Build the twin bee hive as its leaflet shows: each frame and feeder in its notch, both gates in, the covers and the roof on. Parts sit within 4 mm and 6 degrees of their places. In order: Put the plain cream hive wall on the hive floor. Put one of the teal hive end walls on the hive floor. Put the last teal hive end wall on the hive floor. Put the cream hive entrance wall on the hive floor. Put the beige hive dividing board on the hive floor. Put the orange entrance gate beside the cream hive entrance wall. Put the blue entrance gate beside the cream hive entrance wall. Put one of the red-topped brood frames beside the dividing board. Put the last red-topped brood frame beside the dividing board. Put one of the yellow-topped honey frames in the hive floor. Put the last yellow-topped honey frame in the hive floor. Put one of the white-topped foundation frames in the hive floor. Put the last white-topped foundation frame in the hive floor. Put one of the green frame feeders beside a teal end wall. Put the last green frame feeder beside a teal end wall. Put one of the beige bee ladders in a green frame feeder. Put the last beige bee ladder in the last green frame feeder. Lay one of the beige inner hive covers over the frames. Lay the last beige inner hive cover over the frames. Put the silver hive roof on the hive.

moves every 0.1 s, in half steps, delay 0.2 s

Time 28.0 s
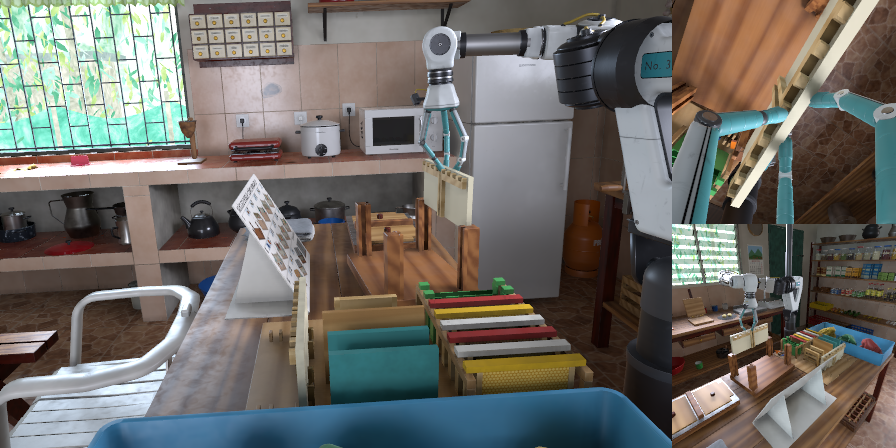C514 R559546562502600500599498516032t500499698i528518700m472518700e645475555

R500506502
R500504500
R500500498500500500500
hold
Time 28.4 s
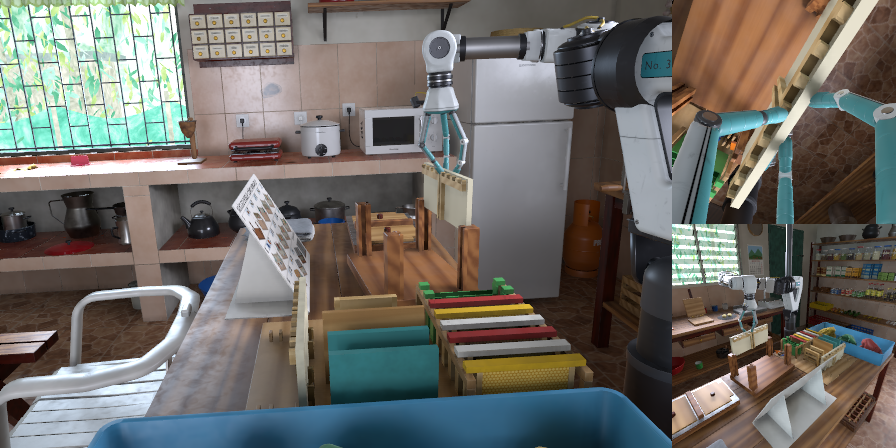C514 R559547563502600499599498516032t500499698i528518700m472518700e645477555

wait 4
R498496500
hold
Rt500503498i499497499m501497500
R500498498t500505497i499495499m502495500
Rt500508495i498493498m502492499
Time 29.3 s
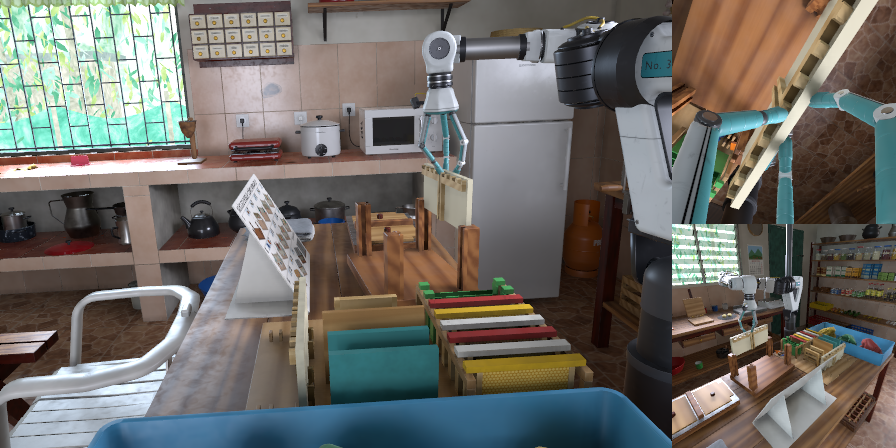C514 R559548563502600499599498516032t500499698i528518700m472518700e645477555

Rt500512494i498491498m502490499
Rt500515493i497490498m503489498
R500506496t500518492i497489498m503488498
R500526496
R502548498
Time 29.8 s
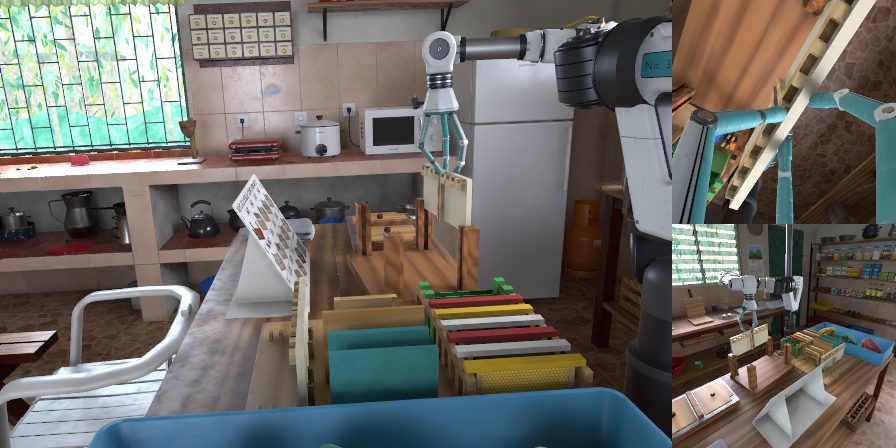C514 R559548563502600499599498516032t500497697i527517699m473517700e645477555

R500566498
R500574498e494522506
R500578498e490528508
R500580500
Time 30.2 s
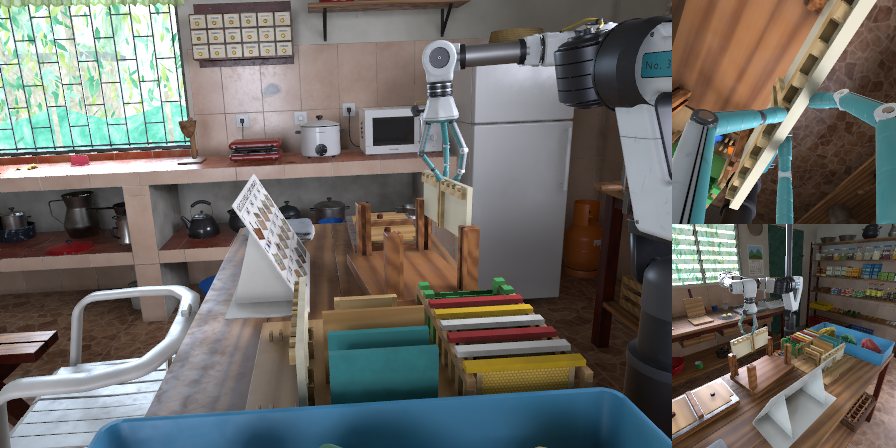C514 R559554563503600499599498516031t500497697i527517699m473517700e645478555

R500580502
R500578502
R500572500
R500562500
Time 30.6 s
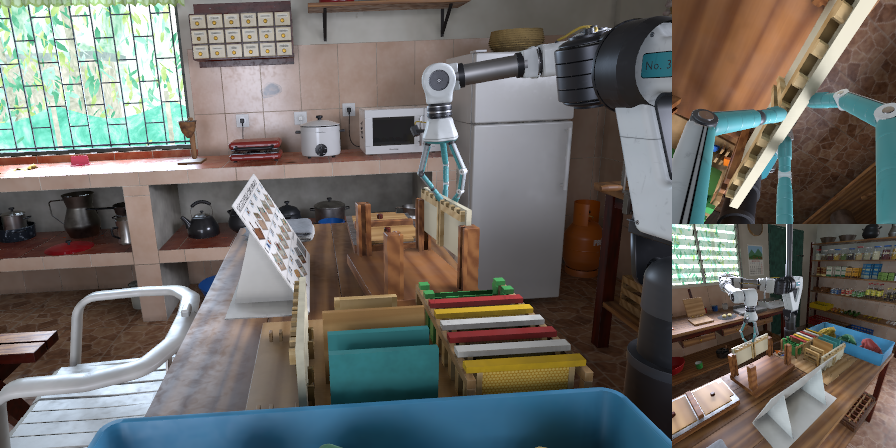C514 R559567563502600499599498516031t500497697i527517699m473517700e644481556

R502552502e490518506
R502538502
hold
hold
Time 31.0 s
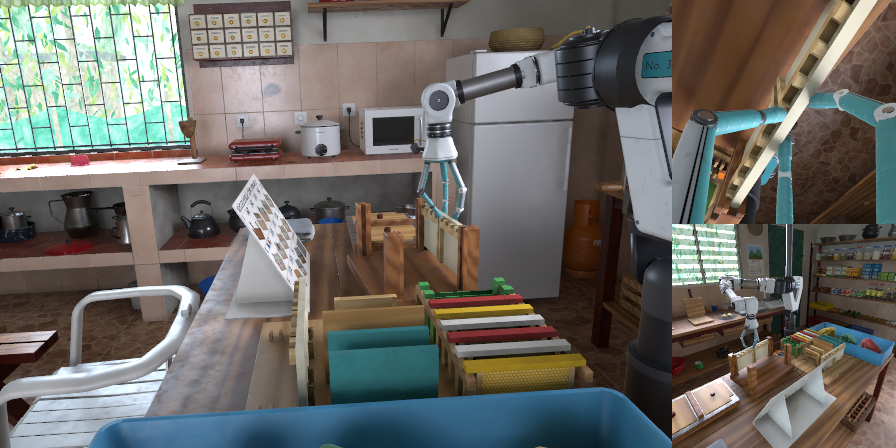C514 R559577563502600499599498516031t500497697i527517699m473517700e642483557

hold
hold
R500498502t500502500i500499500m500499500
R500494502t500499500i500500501m500500501
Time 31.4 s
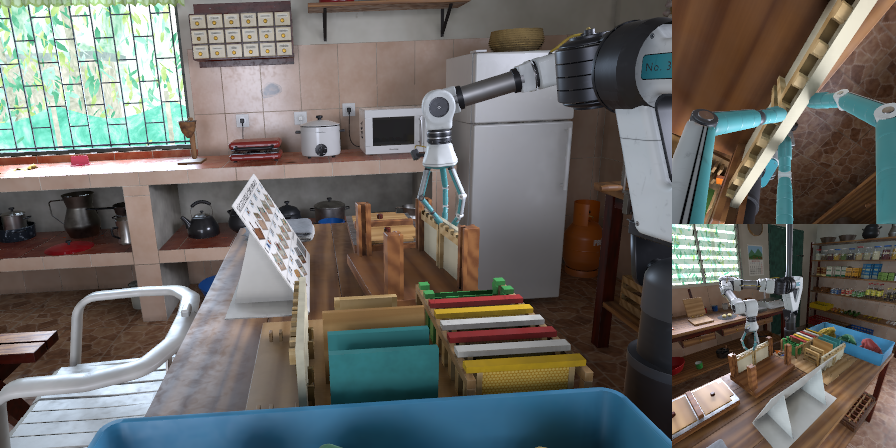C514 R559580563502600499599498516031t500497697i527517699m473517700e642484557

R500492500i501500500m499500500
R500486500t500499500i502500500m498500500
R498470500t500499499i503501499m497501499
R498454498t500498500i503501500
R498458498t500485501i507504500m493504500
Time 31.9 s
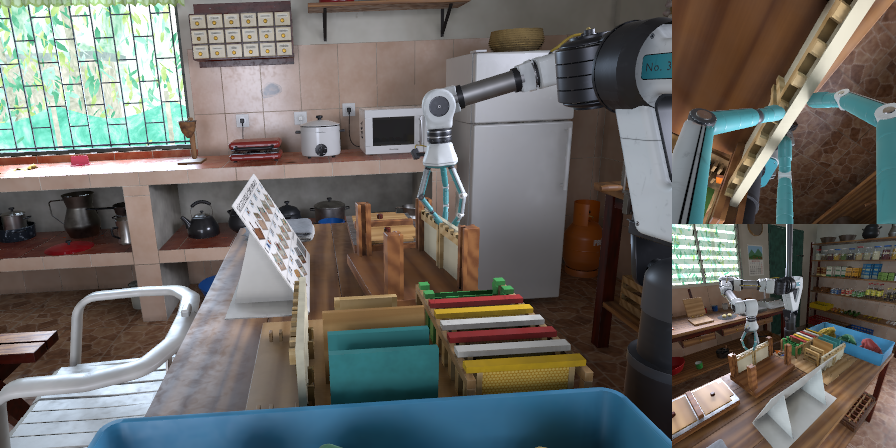C514 R559580563502600499599498516036t500494698i528518699m471518700e642484557

Rt500473501i512506500m489506500
Rt500470501i514507500m486507500
Ri509504500m492504500
Rt500492501i503501500m498501500
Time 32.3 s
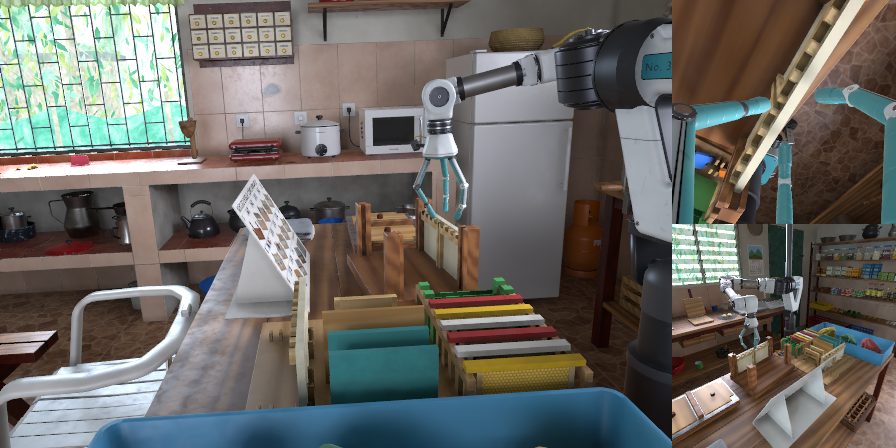C514 R559574563502600499599498516066t500472699i539523699m461523700e643482557

Ri499499500m502499500
Ri497498500m503498500
Ri496498500m504498500
Ri496498500m504498500
Ri496498500m504498500
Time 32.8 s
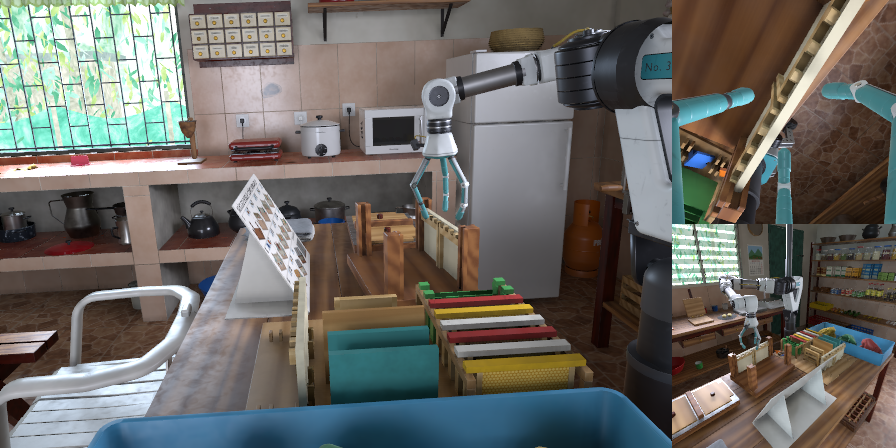C514 R559574563502600499599498516080t500459700i543525699m458525700e643482557

R500494496t500503500i498499500m502499500
R498474494t500504500i496498500m504497500e498506502
R496452486500496500500i496498500m504497500
R487432464500490500500i496498500m504497500
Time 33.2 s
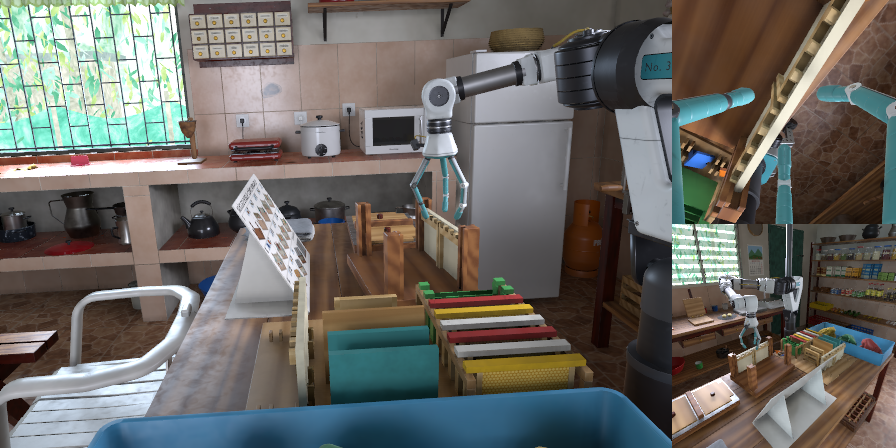C514 R559574563502600499599498516073t500459700i539522699m462522700e643482557

R477426433500480500500t500501500i499499500m501499500
R466442401500470500500t500506499i493496499m507496499e466492513
R457466377498464500500t500500499i498499500m501499500e447504523
R453486365498460500500t500498500e431510528
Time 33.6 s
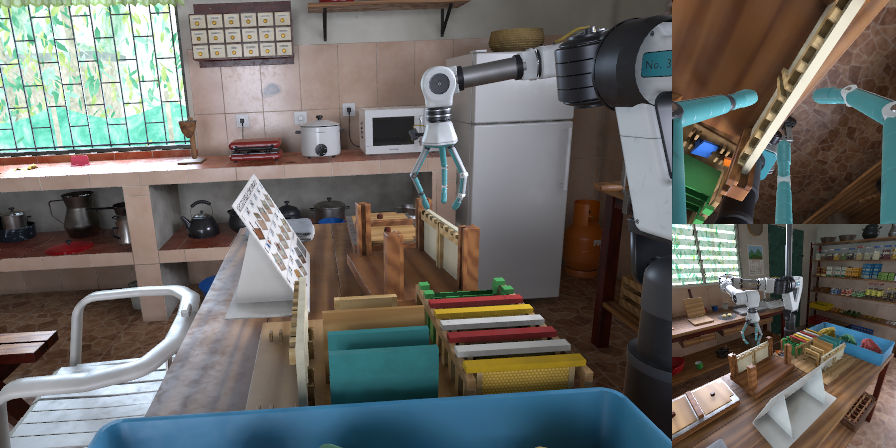C514 R557566559502600499598498520065t500463700i535520699m466519700e643481556

R451498363498458500500e415512532
R449504361498458500500e401514534
R449508359498458502500e389520532
R449508357498458502500
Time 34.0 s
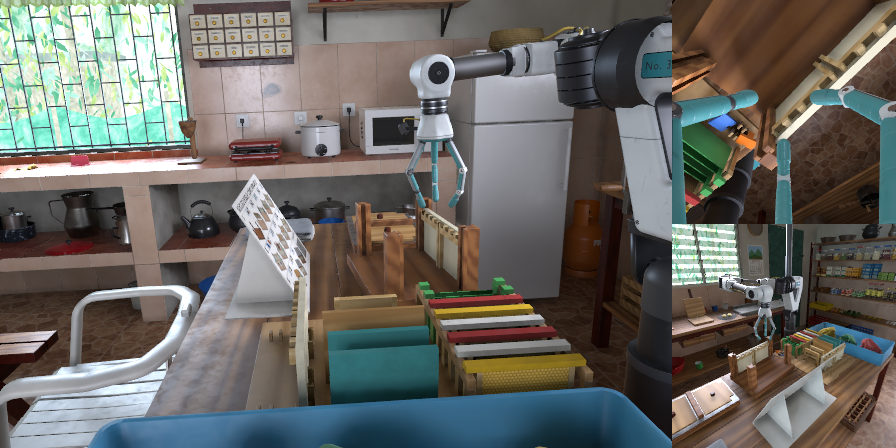C514 R550562539502600499592498540062t500463699i532519699m468518700e634481560

R449506357498456502500
R449506357498456500500
R449506357498456500500
R449504359498458500500
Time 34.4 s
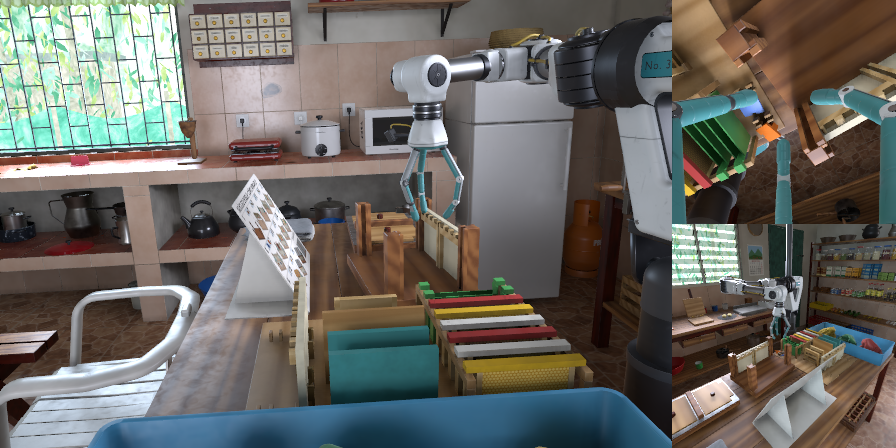C514 R543563520501600499582499557062t500462699i533519699m468518700e614484565

R451502361496458502500
R451502359496458502500
R451504357496458502500
R451506357498458502500
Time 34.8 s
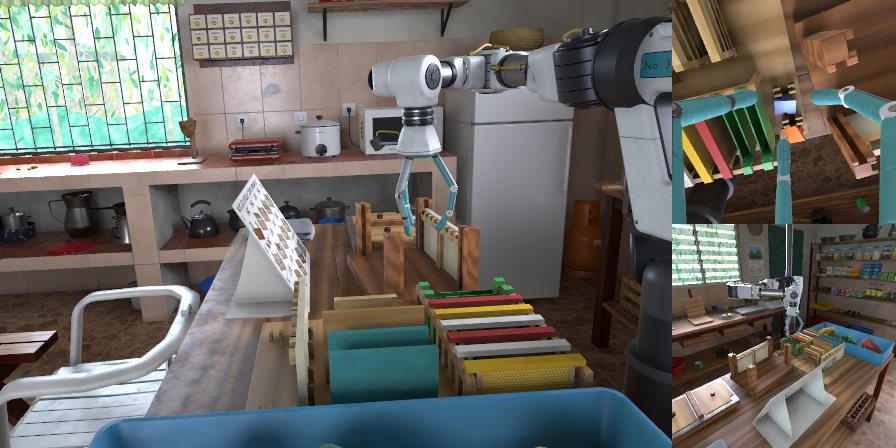C514 R534564496502600499564500577062t500462699i533519699m468518700e585489564

R451506359498458500500e338534420
R451506359498456500500
R451506357498456502500
R449506357498456502500
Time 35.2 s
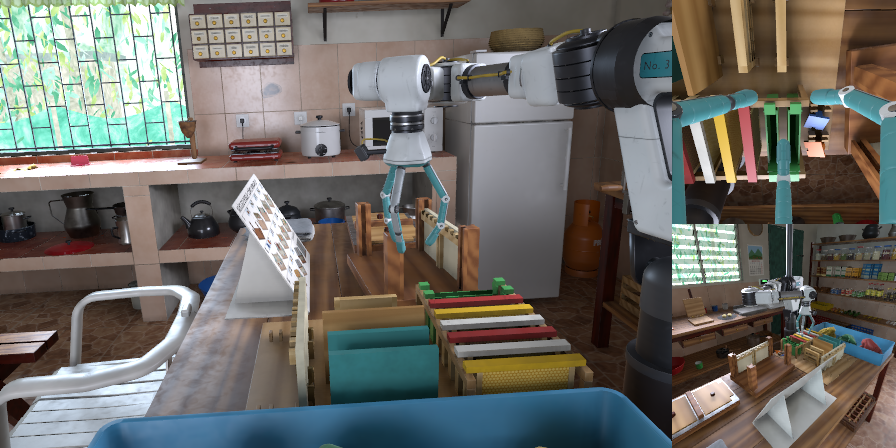C514 R527565476502600498547501588062t500462699i533519699m468518700e557496554

R449506357498458502500
R449506359498458502500
R451508363498458502500
R459526375498462502500
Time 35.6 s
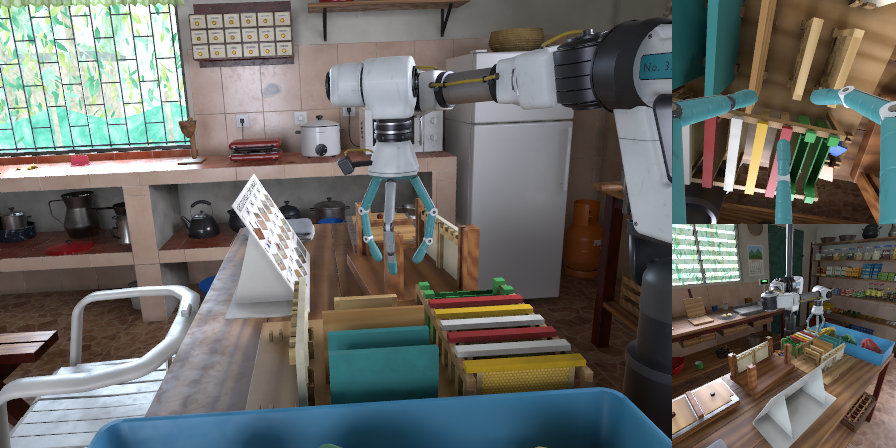C514 R517567451502600498522502598062t500462699i533519699m468518700e534500537

R468544395498468500500
R480558428498478500500
R489556460
R496540482
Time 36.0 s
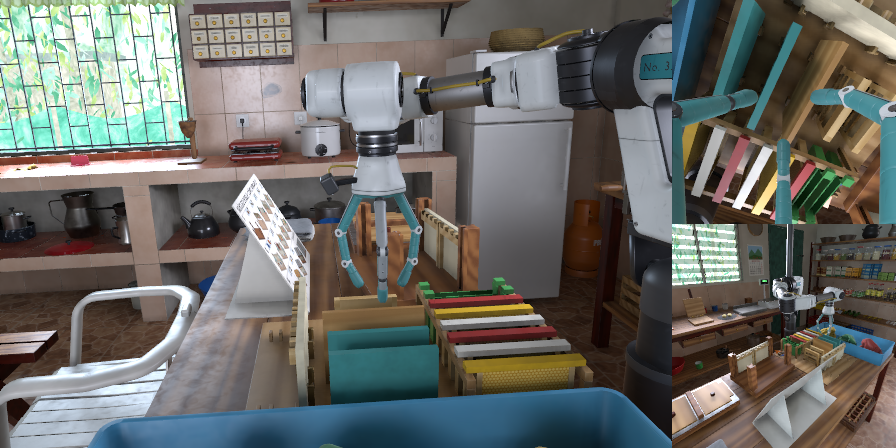C514 R510570431503600498501502600062t500462699i533519699m468518700e520504518

R502520494498498502500
hold
R502500498
hold
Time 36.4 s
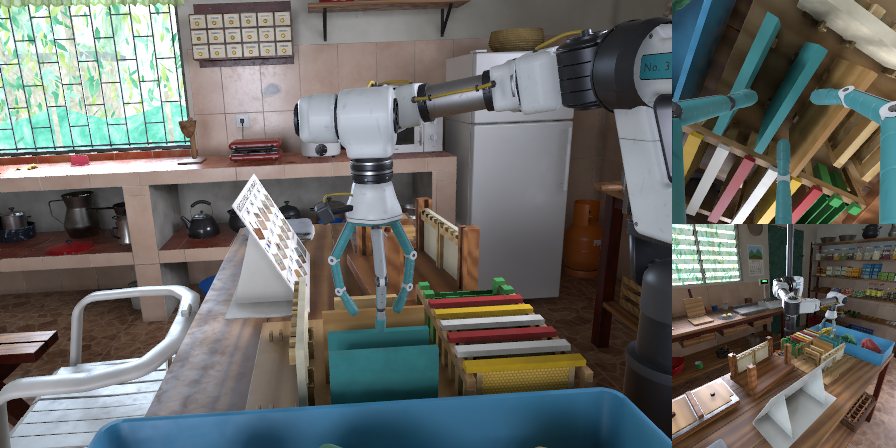C514 R508578426503600498495503600062t500462699i533519699m468518700e518507514

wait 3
R504498498
hold
hold
R508514500e506502510
R510532502500500502500e508506510
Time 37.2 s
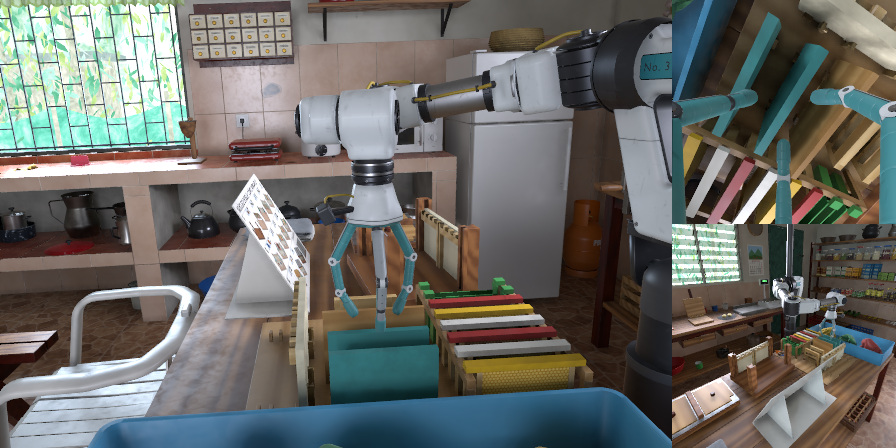C514 R508578426503600497495503600062t500462699i533519699m468518700e518508514

R510544504
R508546502
R504532500
hold
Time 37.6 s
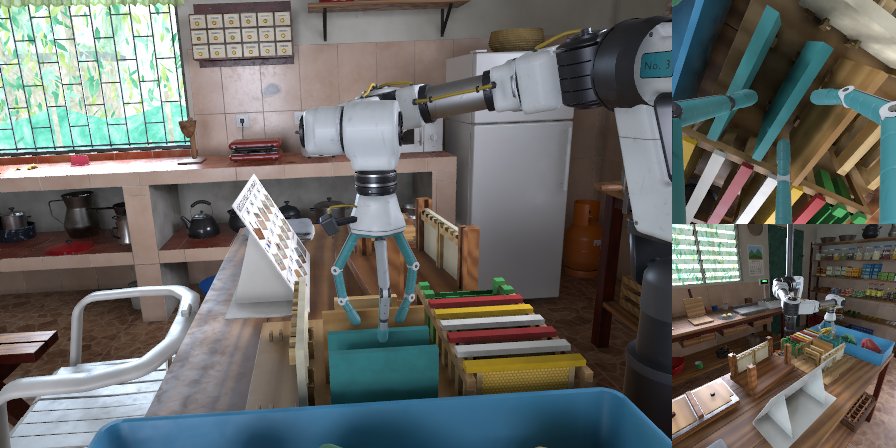C514 R509583427502600497495503600062t500462699i533519699m468518700e519508515

hold
hold
hold
Rt500513500i489493500m511494500
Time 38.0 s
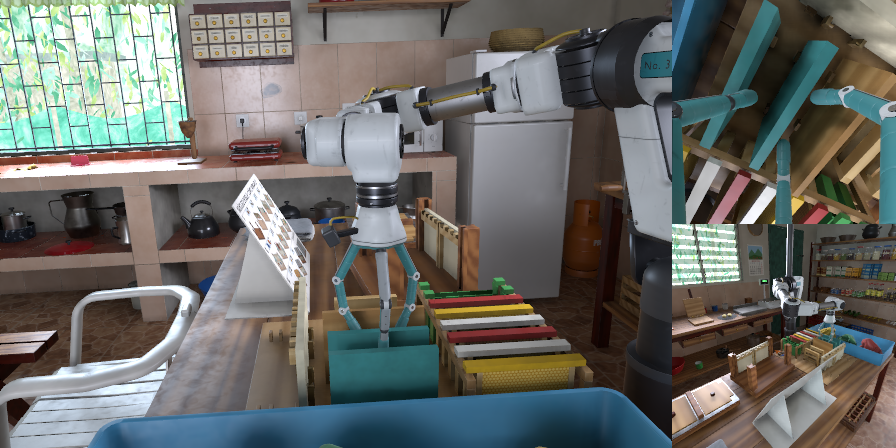C514 R509586427502600497495503600062t500462699i533519699m468518700e519510515

Rt500511502i487492501m514492500
Rt500511502i487493501m513493500
Rt500513500i494497500m506497500
Rt500516499
Rt500516498
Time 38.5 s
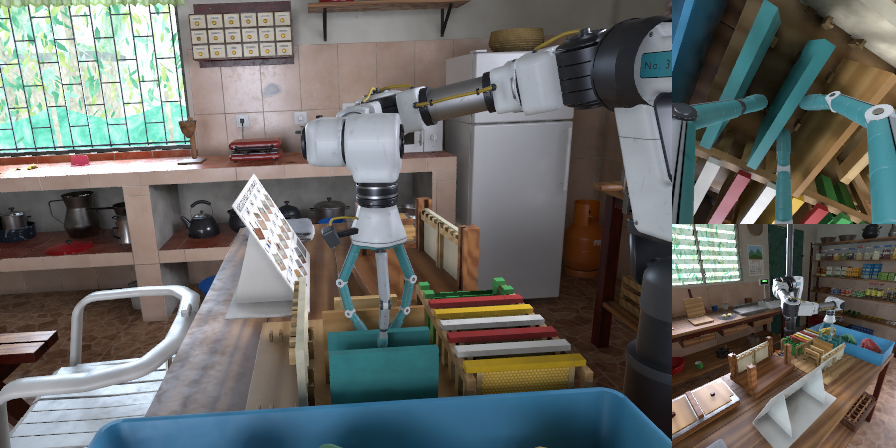C514 R509586427502600497495503600034t500475701i520511700m481511700e519510515

Rt500510498
Rt500514496i499498499
Rt500518494i499495499m500496499
Rt500520493i499492499m500493498
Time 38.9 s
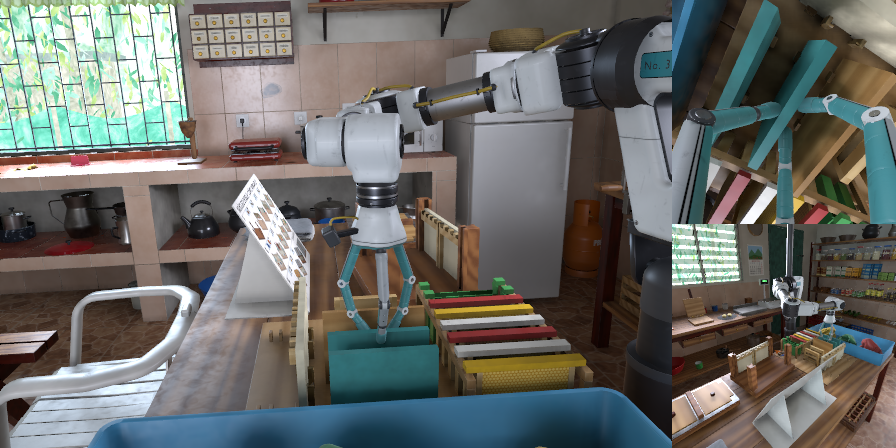C514 R509586427502600497495503600022t500491700i518512700m483512700e519510515

Rt500520492i499488499m501488498
Rt500520491i498484498m501483497
Rt500521490i498480497m502480497
hold
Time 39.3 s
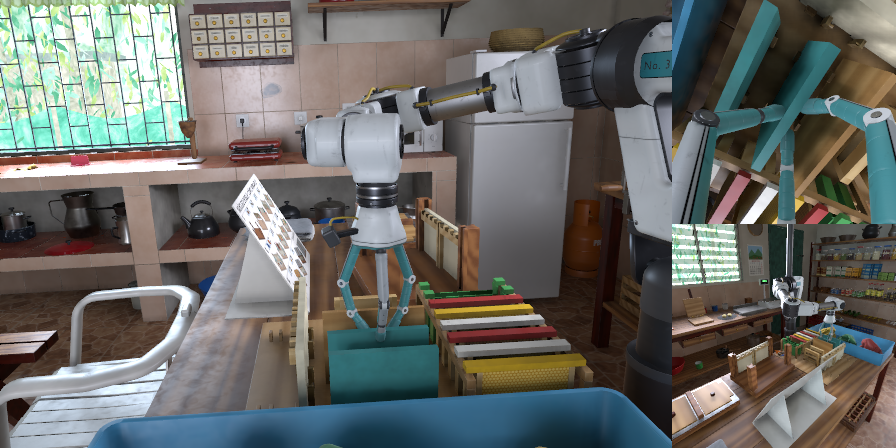C514 R509586427502600497495503600021t500495699i518514700m482515700e519510515

R504494498
R502476498
R502452496
R504422496
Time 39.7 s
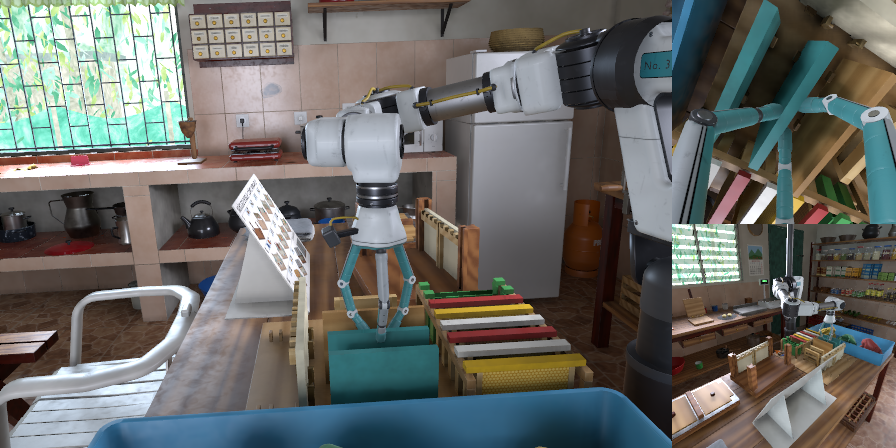C514 R509586427502600497495503600020t500493700i518512700m482512700e519510515

R506396496
R506372502
R506358512
R507354530
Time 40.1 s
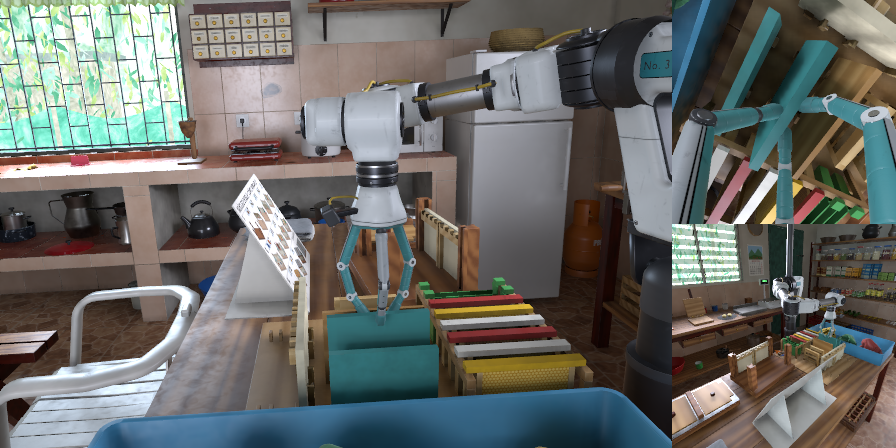C514 R509577427502600497495503600020t500493700i518512700m482512700e518506515

R509358548
R514374574
R518392598502498502500
R523418619
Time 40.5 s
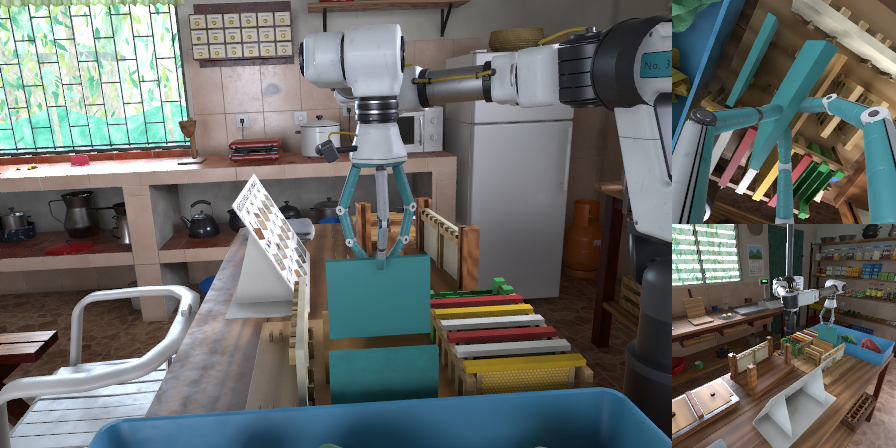C514 R510555430502600496495504600020t500493700i518512700m482512700e519497517

R525440633502496502500
R525460639e611482622
R525470643502496502500
R525474643
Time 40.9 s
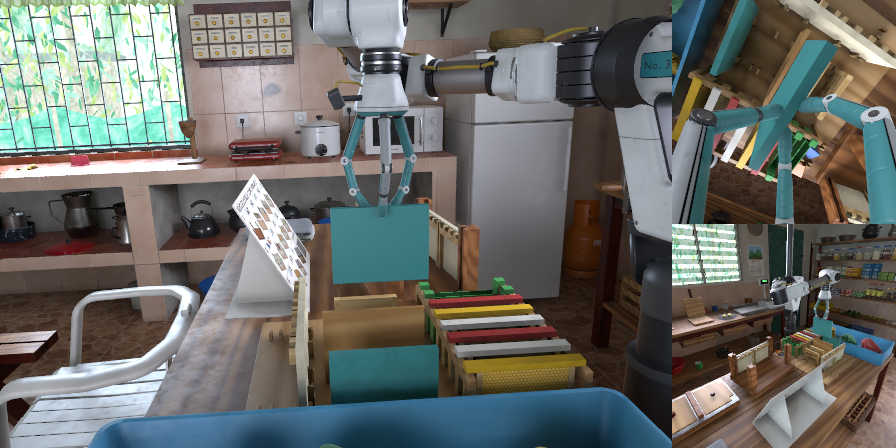C514 R512540447501600497494503600020t500493700i518512700m482512700e529491532

R525476645
R525474645500498502500
R527472645
R529474645502496502500
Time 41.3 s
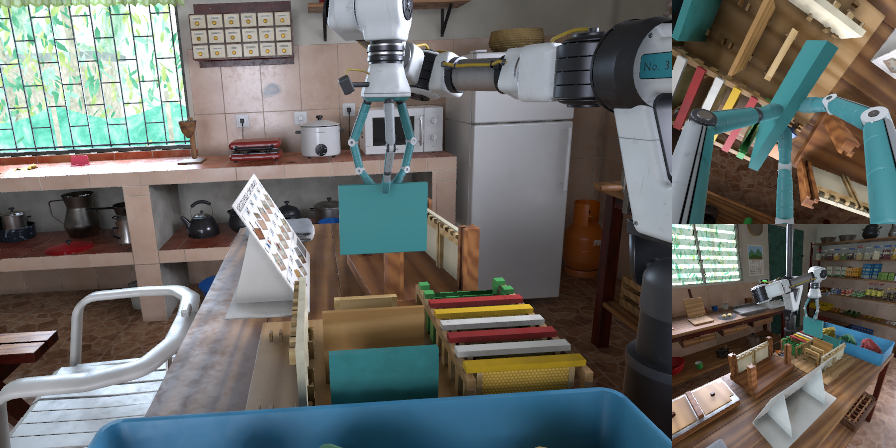C514 R515536470500600497492503600020t500493700i518512700m482512700e548490549

R529474645502496502500
R527476643502496502500
R525476643
R525476643502498504500
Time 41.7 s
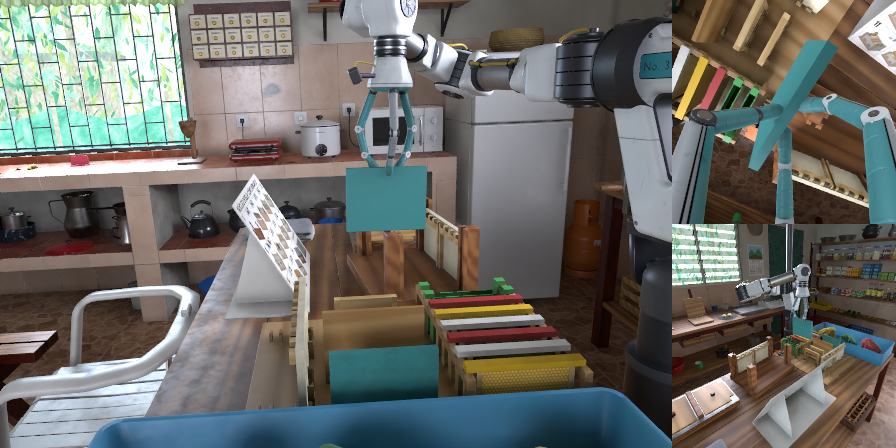C514 R519533493499600496491503599020t500493700i518512700m482512700e572489561

R525476645
R525476647502498504500e626484507
R527478647500498502500e622462499
R529478647500496502500e622440491
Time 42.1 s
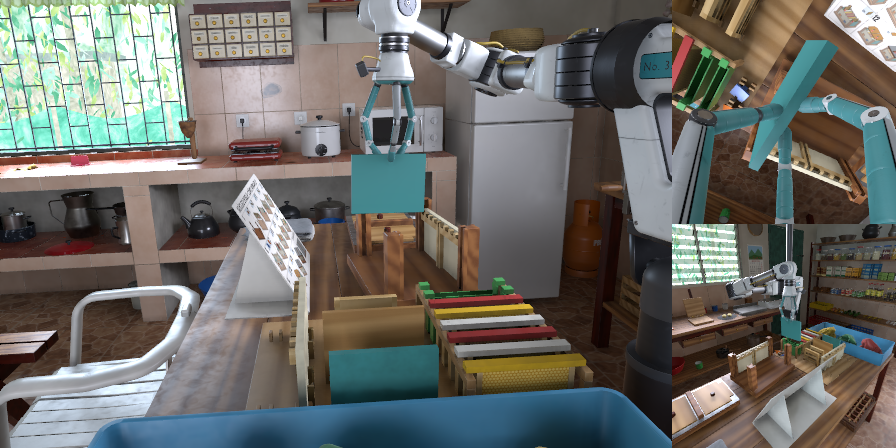C514 R522529516497600496489503599020t500493700i518512700m482512700e593489565

R531476647e614426485
R529474647502496504500e596428480
R525472645
R523472643502498504500
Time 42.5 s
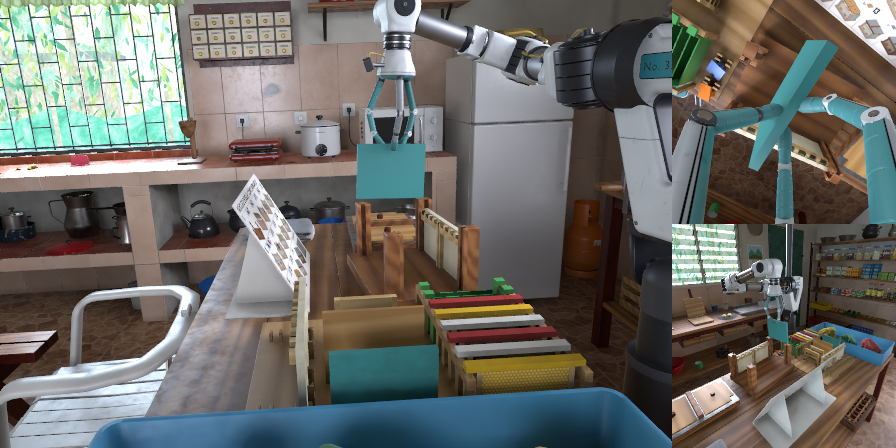C514 R526527540496600495488504599020t500493700i518512700m482512700e612482565

R523472643502498504500e532476489
R525476645502498504500e524468489
R525480645
R525496641502498502500
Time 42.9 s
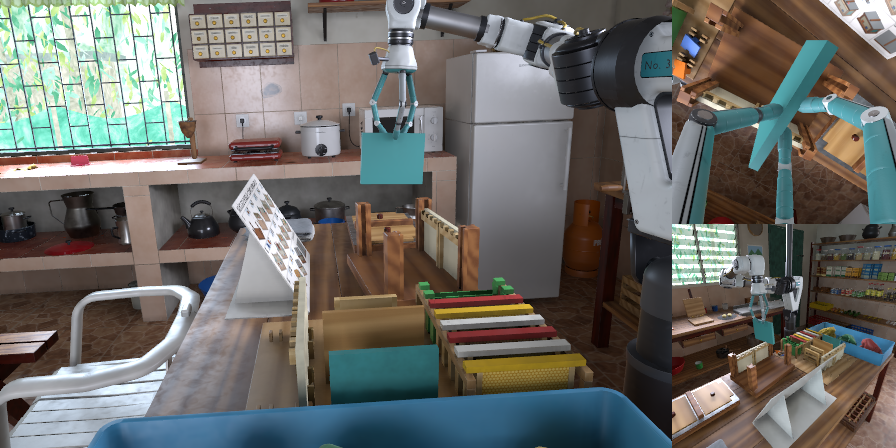C514 R529523563495600495486504599020t500493700i518512700m482512700e622475563

R521520632502496502500
R518552608
R516576580502498502500
R509578546
